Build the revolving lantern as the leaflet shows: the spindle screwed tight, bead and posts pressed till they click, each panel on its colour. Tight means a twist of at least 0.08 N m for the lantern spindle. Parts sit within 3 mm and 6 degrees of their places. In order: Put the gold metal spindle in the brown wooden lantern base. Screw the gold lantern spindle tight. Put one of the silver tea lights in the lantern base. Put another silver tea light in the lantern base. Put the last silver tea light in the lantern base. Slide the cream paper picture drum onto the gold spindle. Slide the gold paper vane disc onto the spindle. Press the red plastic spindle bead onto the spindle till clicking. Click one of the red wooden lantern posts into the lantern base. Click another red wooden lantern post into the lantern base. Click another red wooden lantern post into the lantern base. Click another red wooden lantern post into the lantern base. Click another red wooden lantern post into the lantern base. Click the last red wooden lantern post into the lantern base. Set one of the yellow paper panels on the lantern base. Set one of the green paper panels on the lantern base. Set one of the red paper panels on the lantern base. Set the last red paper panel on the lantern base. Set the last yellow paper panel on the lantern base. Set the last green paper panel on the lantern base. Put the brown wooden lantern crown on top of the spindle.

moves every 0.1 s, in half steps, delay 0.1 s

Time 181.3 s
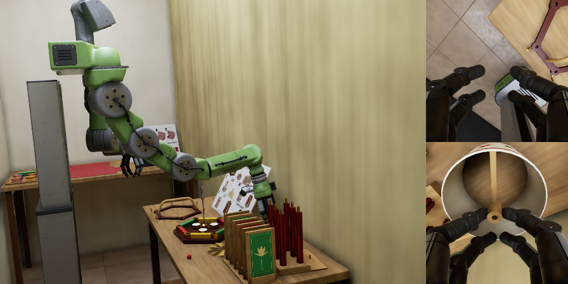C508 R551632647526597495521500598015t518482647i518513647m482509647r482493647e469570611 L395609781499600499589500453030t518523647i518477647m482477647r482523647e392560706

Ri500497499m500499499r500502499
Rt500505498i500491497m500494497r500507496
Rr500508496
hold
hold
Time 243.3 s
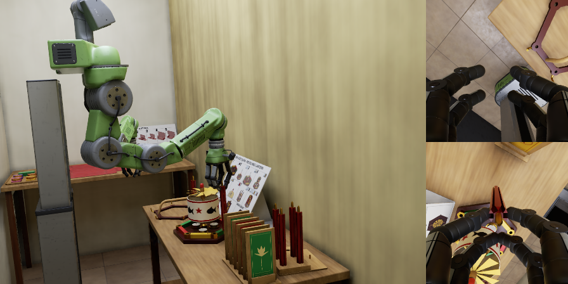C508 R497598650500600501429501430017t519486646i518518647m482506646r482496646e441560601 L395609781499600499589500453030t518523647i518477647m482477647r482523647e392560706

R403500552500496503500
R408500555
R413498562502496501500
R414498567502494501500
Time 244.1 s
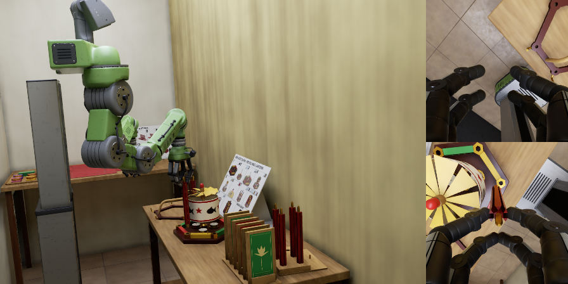C508 R460598678500600500434500425017t519486646i518518647m482506646r482496646e432561613 L395609781499600499589500453030t518523647i518477647m482477647r482523647e392560706

R466504574503494499500
R479508551502496501500
R488510528502496501500
R496508512
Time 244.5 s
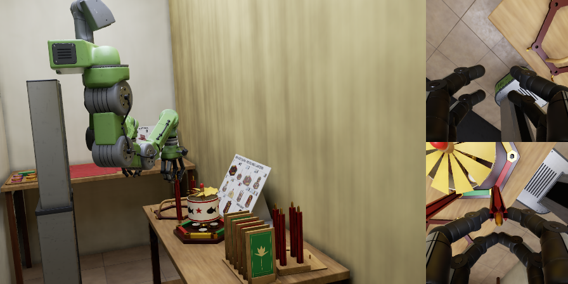C508 R454600692500600499438499422017t519486646i518518647m482506646r482496646e432561622 L395609781499600499589500453030t518523647i518477647m482477647r482523647e392560705

R498504506
R499502504
hold
hold
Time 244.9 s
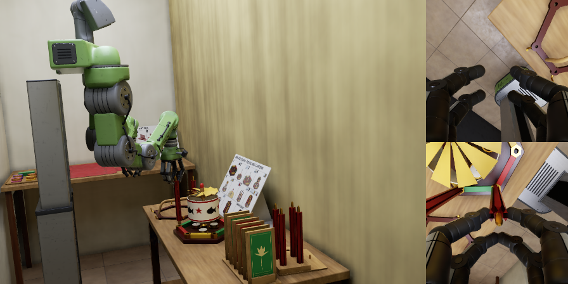C508 R454601694499600500438500421017t519486646i518518647m482506646r482496646e433562624 L395609781499600499589500453030t518523647i518477647m482477647r482523647e392560705

hold
hold
R496502495
R493504495
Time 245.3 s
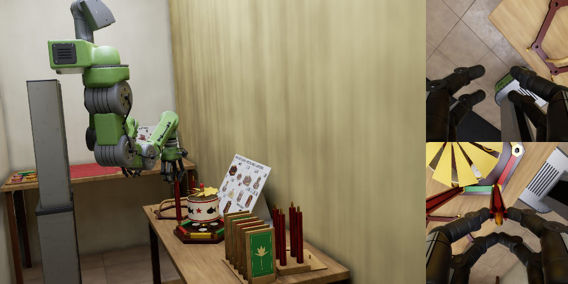C508 R454601694499600500438500421017t519486646i518518647m482506646r482496646e433562623 L395609781499600499589500453030t518523647i518477647m482477647r482523647e392560705

R495506497
R500506497
R500508497
R501508498
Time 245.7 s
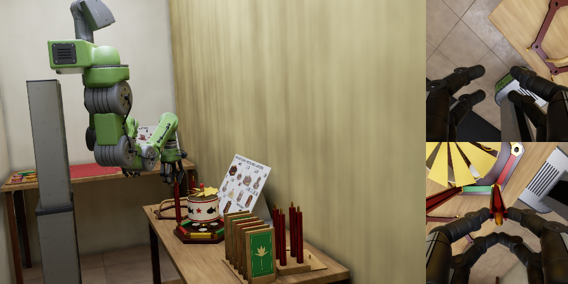C508 R453603694499600500438500421017t519486646i518518647m482506646r482496646e432563623 L395609781499600499589500453030t518523647i518477647m482477647r482523647e392560705

R500510500
R502510501
R505512503
R505512503
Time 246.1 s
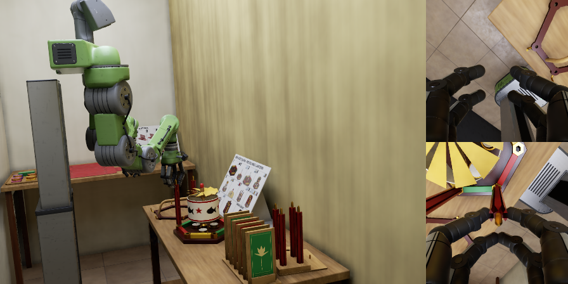C508 R454606695499600500438500421017t519486646i518518647m482506646r482496646e433565624 L395609781499600499589500453030t518523647i518477647m482477647r482523647e392560705

R502512501
R500512500
R499516497
R499518497t500513495i500477490
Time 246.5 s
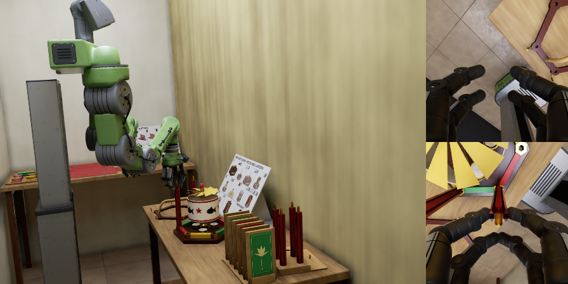C508 R454607695500600500438500421016t519487646i518519646m482506646r482496646e433565624 L395609781500600499589500453030t518523647i518477647m482477647r482523647e392560705

hold
R499514497500498500500
hold
hold
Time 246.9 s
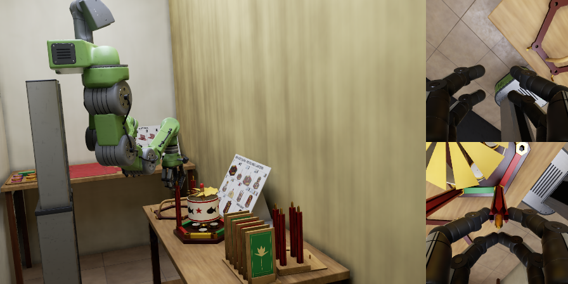C508 R454608695500600500439501421016t519486646i518519646m482506646r482496646e433566624 L395609781500600499589500453030t518523647i518477647m482477647r482523647e392560706

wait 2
R501506496t500511496i500480493m500483491r500517491
R501502496t500508497i500484495m500487494r500513494
R500498497t500506498i500488497m500491496r500509496
R498494496t500505499i500490498m500493497r500507497
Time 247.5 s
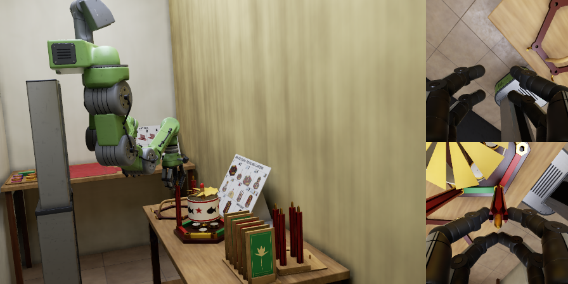C508 R454608695500600500439500421017t519486646i518519646m482507646r482495646e433566624 L395609781499600499589500453030t518523647i518477647m482477647r482523647e392560706

R499492494t500504499i500491498m500495497r500506497
R499488494t500503499i500492498m500495498r500505498
R500488497i500493498m500496498r500504498
R500488497t500503499i500494498m500496499r500503499
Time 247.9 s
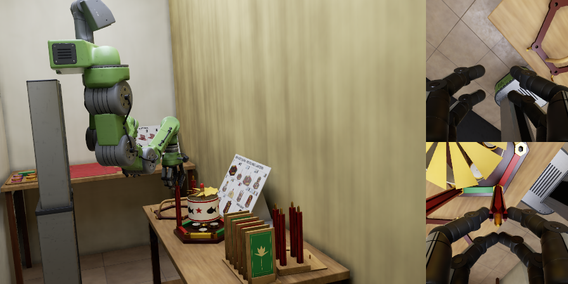C508 R454606695500600500439500421019t519484647i518519647m482508646r482495646e433565624 L395609781499600499589500453030t518523647i518477647m482477647r482523647e392560705

Rm500497499
Ri500495498r500502499
Rt500502499
Rm500497499
Ri500497499m500498499r500502499
Rt500501500i500499500m500499500r500501500
R500494497t500499500i500501500m500501500r500499500
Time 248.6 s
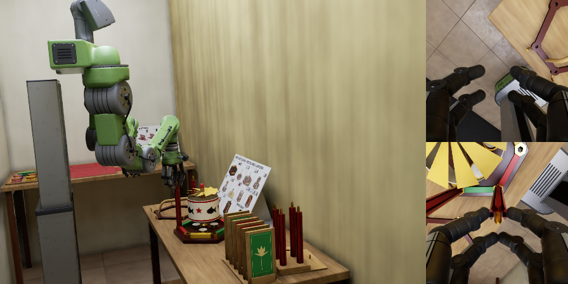C508 R454606695500600500439500421019t519484647i518519647m482508647r482494646e433565624 L395609781499600499589500453030t518523647i518477647m482477647r482523647e392560705

R498476496i500501500
R499458492t500498500i500502500m500502500r500498500
R512458479500502500500t500497500i500503500m500504500r500496500
R531468466t500492500i500508500m500513500r500484500
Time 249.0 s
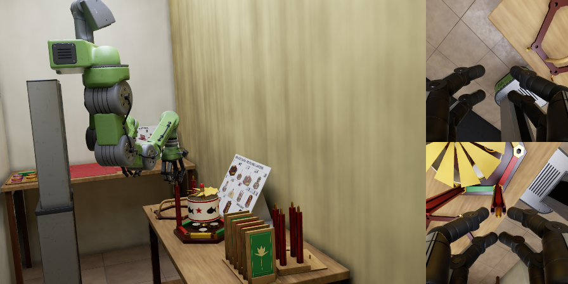C508 R455599693500600501438501421023t519482647i518522647m482510647r482492646e433561623 L395609781499600499589500453030t518523647i518477647m482477647r482523647e392560705

R551478448500502500500t500488500i500513500m500518500r500480500
R566488434500504500500t500492500i500509500
R573494424i500504500
R576496419497504500500i500498500
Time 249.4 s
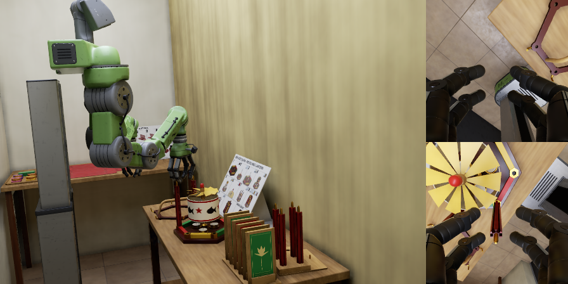C508 R469596681500600501436501423044t519472647i518532647m482527647r482474646e436560615 L395609781499600499589500453030t518523647i518477647m482477647r482523647e392560705

R576498419497506501500i500496500
R576502419498506499500
R578500420498504499500
R579498421498504499500
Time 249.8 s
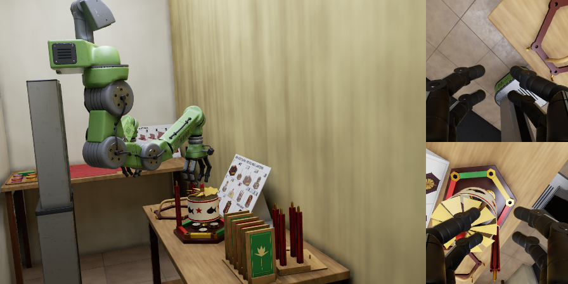C508 R486596664499600501434500425040t519472647i518528647m482528647r482472646e440559607 L395609781500600499589500453030t518523647i518477647m482477647r482523647e392560706

R580498419498504499500
R577500417498504499500
R574502418498504499500
R574502418500506497500
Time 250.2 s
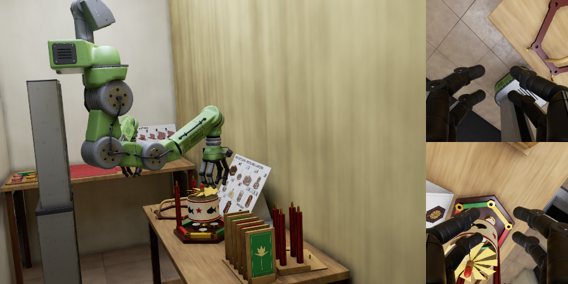C508 R503596647499600500431500427040t519472647i518528647m482528647r482472646e445557602 L395609781499600499589500453030t518523647i518477647m482477647r482523647e392560706

R574502418
R572500421498504499500
R575502420498504499500
R576506422500504497500
